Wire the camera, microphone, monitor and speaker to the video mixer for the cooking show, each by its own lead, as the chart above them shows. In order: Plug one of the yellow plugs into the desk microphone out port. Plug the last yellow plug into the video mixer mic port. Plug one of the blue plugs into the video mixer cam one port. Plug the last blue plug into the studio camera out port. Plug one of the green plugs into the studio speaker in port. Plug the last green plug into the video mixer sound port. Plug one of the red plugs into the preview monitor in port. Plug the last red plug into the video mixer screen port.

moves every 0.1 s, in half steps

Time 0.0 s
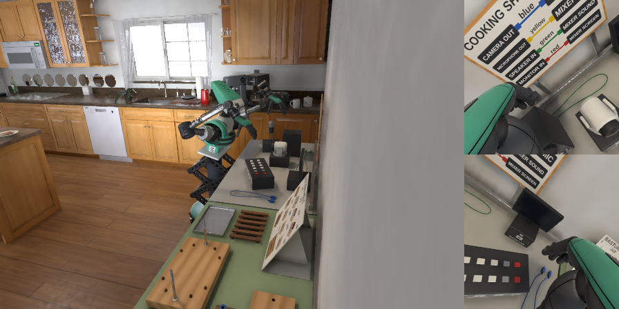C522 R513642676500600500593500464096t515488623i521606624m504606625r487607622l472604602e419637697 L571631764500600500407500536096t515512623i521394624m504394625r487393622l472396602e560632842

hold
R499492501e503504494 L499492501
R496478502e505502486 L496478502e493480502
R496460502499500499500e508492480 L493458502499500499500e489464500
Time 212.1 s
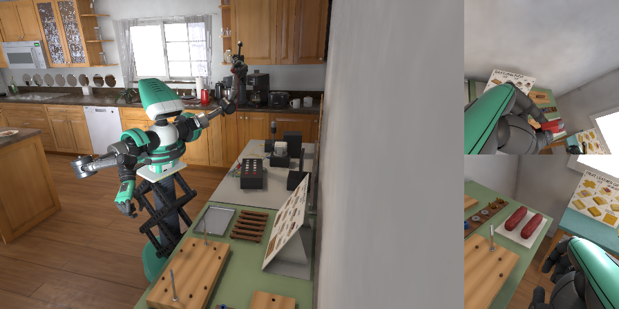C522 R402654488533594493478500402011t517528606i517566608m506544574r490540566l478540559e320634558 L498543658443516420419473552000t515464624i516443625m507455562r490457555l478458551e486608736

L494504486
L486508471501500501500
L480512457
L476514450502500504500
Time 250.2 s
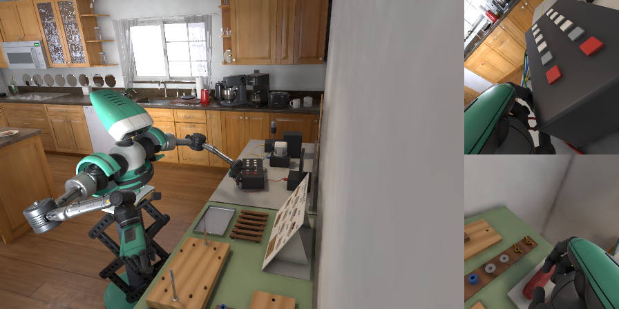C522 R433654421534594504511500401011t517528606i517566608m506544574r490540566l478540559e333634460 L497714660493599514501514401006t520468606i520439609m506455562r490457556l478458551e437651681

hold
hold
L497500500t501493498i500510495
L500500500t499500500i500501500
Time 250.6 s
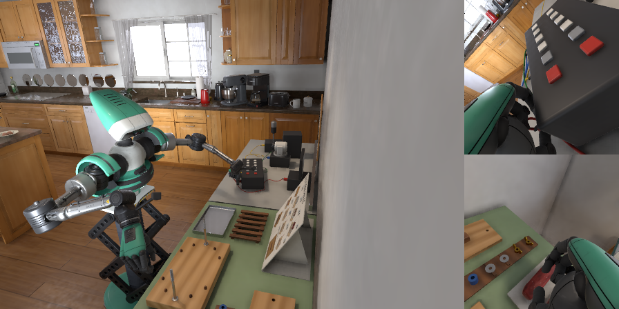C522 R433654421534594504511500401011t517528606i517566608m506544574r490540566l478540559e333634460 L497714660492599514501514401007t520469606i520439609m506455562r490457556l478458551e437651680

Lt500501500i500499500
L496496502t500502500i500499500
L484484502499502499500t500502499i500499499
L473466499496504496500t500503499i500498499
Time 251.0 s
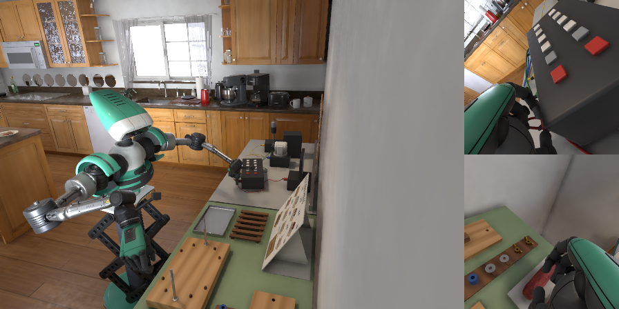C522 R433655421534594504511500401011t517528606i517566608m506544574r490540566l478540559e333634460 L495712660493599514500514401011t520471606i520436609m506455562r490457556l478458551e436651682

L465444497490508490500t498508501i499491499m500501504r500502504l500501503
L462428494485514483500t498503500i498497499m500501506
L461410486478522477500t498506500i498494499m500500507r500502507l501502506
L465400478471526473500t498509501i498492499m500500506
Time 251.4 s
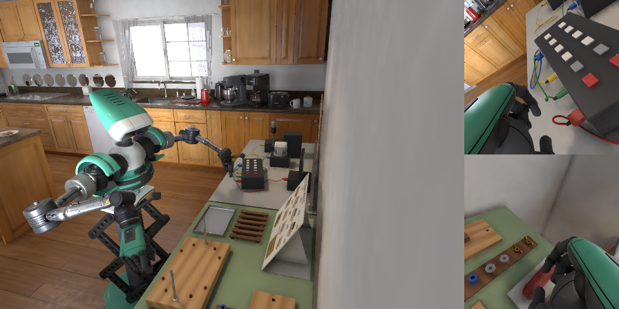C522 R433654421534594504511500401011t517528606i517566608m506544574r490540566l478540559e333634460 L488697657508600501489502401021t518478606i518429608m506456569r490460562l479460556e427644693

L475400474470526474500t497514509i498486507m500500505r500500504l500500503
L487408474471522478500t498514515i498484516m500500504r500500502l500500502
L494426478477518484500t499517515i499487515m500500502r500500502
L497446483483512489500t502517508i499485508
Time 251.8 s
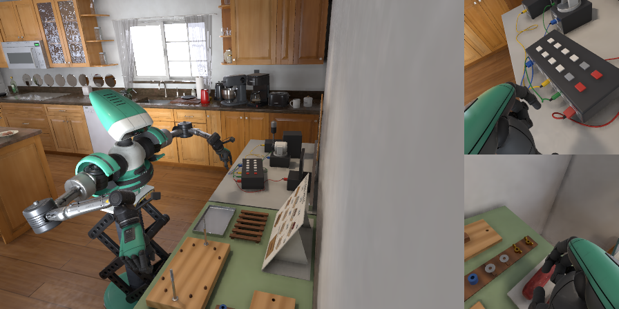C522 R433654421534594504511500401011t517528606i517566608m506544574r490540566l478540559e333634460 L486680652521596482474487404052t515499624i515408624m506456574r490460565l479461559e416637701

L498470490490508493500t502515502i500486501r500500501l500500501
Lt499509499i500489498
Lt498505499
hold
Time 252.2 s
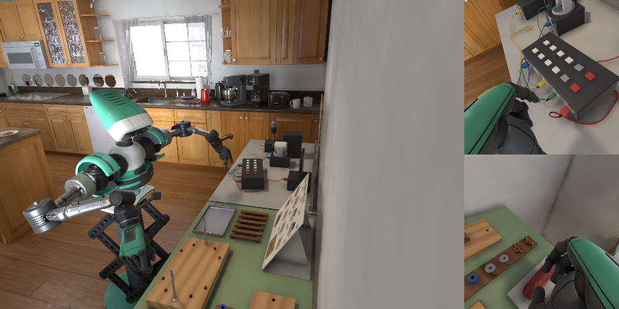C522 R433654421534594504511500401011t517528606i517566608m506544574r490540566l478540559e333634460 L486677651522595478472485405071t515512623i515395623m506456574r490460566l478461559e414636702

Li500499500
hold
hold
hold
hold
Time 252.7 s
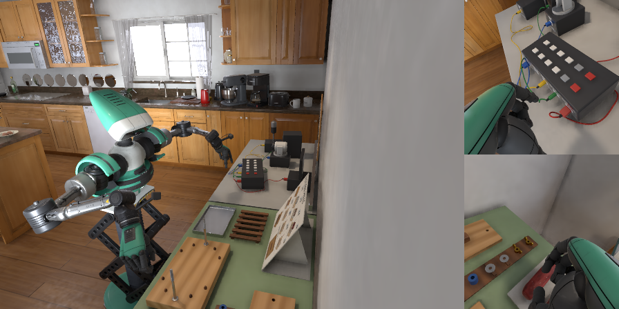C522 R433654421534594504511500401011t517528606i517566608m506544574r490540566l478540559e333634460 L486677651522595478472485405072t515512623i515394624m506456574r490460566l478461559e414636702

hold
hold
hold
hold
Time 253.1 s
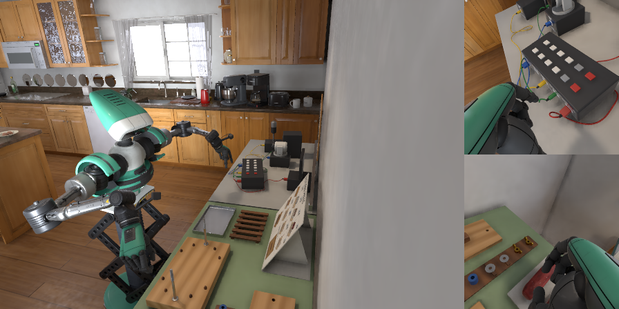C522 R433654421534594504511500401011t517528606i517566608m506544574r490540566l478540559e333634460 L486677651522595478472485405072t515512623i515394624m506456574r490460566l478461559e414636702

hold
hold
hold
hold
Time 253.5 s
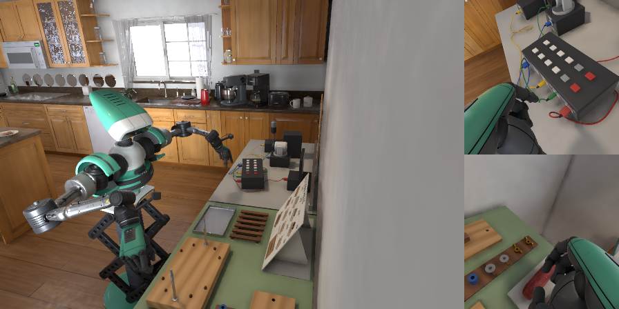C522 R433654421534594504511500401011t517528606i517566608m506544574r490540566l478540559e333634460 L486677651522595478472485405072t515512623i515394624m506456574r490460566l478461559e414636702

done
